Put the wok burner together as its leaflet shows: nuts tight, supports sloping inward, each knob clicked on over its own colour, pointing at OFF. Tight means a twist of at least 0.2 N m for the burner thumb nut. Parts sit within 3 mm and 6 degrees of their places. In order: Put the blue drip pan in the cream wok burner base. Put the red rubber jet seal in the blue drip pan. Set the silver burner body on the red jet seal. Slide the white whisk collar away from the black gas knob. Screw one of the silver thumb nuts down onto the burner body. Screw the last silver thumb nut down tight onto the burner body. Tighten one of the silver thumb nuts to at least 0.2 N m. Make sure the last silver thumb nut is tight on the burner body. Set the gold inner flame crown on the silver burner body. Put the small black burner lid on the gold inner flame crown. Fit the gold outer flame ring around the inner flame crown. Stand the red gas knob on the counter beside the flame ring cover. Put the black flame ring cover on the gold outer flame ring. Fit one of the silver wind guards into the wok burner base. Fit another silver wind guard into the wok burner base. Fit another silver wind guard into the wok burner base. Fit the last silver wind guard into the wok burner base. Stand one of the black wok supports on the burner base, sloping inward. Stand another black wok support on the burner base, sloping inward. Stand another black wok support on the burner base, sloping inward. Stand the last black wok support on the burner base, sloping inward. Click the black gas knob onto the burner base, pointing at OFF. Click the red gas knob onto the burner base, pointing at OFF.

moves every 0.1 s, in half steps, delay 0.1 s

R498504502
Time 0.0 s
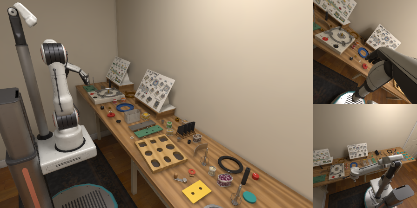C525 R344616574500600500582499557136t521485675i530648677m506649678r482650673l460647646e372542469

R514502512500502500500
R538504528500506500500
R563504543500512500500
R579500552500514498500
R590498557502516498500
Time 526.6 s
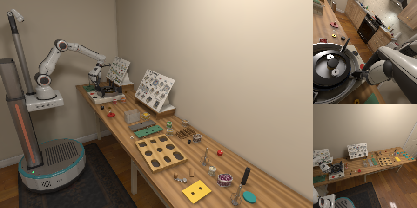C525 R346658696500600493467494406000t521556676i523578678m509564589r485561579l469559572e280558670

hold
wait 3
Rt507525491i505476490
Rt503510497i502490497
R500498498t499500500i499500500l500500501
R500496498t498499500i496501500l500500501
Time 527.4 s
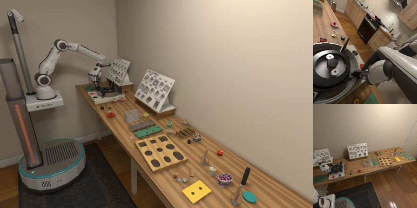C525 R346658696500600493467494406000t523556676i527579678m509564589r485561579l469559572e280558670

R500496498t500498499i499501499l501500500
R498492498t500498499i499501499l501500500
R497474496t500496500i499504500m500500501r500500501
R499456496t500493501i498508500m500501505r500499502l501498505
R499448496i499507500m500498509r501497509l501498504
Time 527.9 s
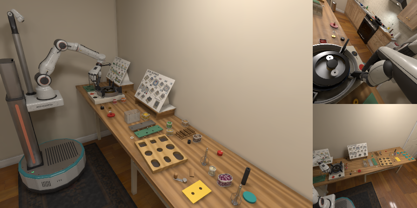C525 R346654696500600494467494406000t521551676i523581678m509564590r485561580l469559573e279557669

R499456496m500495508r500498506l502496505
R500474498m500498508r501496506l501499506
Rm500499505r500498505
Rl500501504
Rm499501503
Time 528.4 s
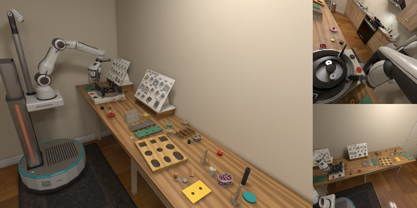C525 R346645696500600494467494406008t521546677i522589678m509561602r486556590l470556582e277555667

R499498496t501496500i500502500r500501502l500500502
R503482485500496502500t500491500i499508500r500501502
R511466470500490502500t500486500i499513500
R523474437502482500500t500486500i499514500
R534492408502474500500i500509500
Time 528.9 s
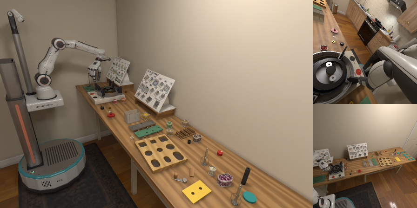C525 R347641693499600494470494405021t521536677i521596678m509562605r486557593l469556585e276554665

R538500397502470502500
R540500397500468500500t500499500
R539502395500468500500
R541502395500470500500
R541502395500470498500
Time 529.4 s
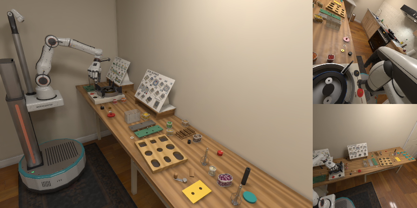C525 R357640667499600496498496400035t521528677i522605678m509562605r486557593l469556585e268548652

R542506397502468498500
R540512399502468498500
R540512399500468498500
R538510399500470498500
R538512399500470498500
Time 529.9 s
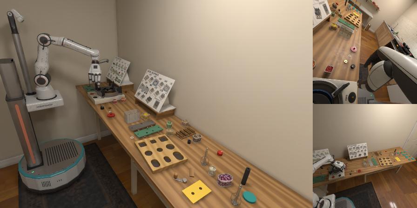C525 R369639640499600499528499404035t521528677i522605678m509562605r486557593l469556585e261545642

R537530404500472498500
R535554414499474496500
R520586445499484496500
R505610475499494496500
R501618494
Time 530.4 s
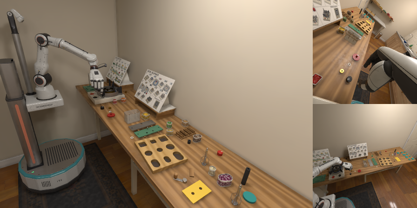C525 R378648617498600500550501413035t521528677i522605678m508562605r486557593l469556585e263545637

R500612500
R499594504
R499570504
R498542502
hold
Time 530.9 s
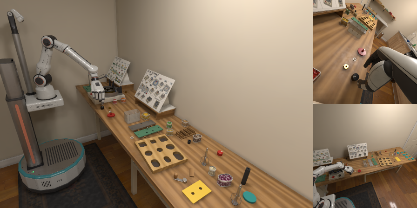C525 R379671616499600500550500414035t521528677i522605678m508562605r486557593l469556585e274548638

hold
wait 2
R498512500
R498514502
R498518502
R498518500
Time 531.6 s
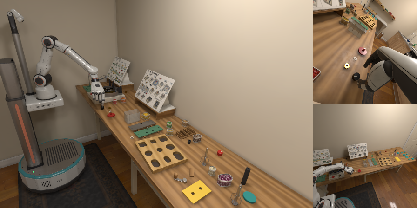C525 R379673616500600500550500414035t521528677i522605678m509562605r486557593l469556585e275548638

hold
hold
hold
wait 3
R501526506
R502542510
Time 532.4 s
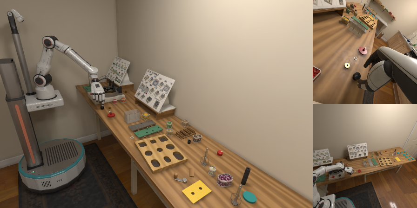C525 R379674616500600500550500414035t521528677i522605678m508562605r486557593l469556585e275549638

R502548510
R501544504
R500540502
R498536500
hold
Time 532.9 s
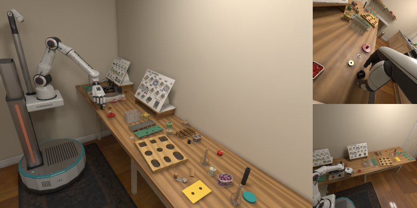C525 R379683618499600499550500414035t521528677i522605678m509562605r486557593l469556585e281551639

R498514498
hold
hold
Rt500503500i500498500
Rt500506500i500496500
Ri499496500
